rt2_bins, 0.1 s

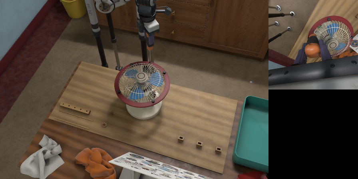R 544 284 375, 0 1 -100, 81 59 0, 31. Base. Camera 1413 462 1297, -54 -17 -83, -19 98 -8

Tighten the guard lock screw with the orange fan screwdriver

0 128 128 127 128 128 112 255 128 128 128
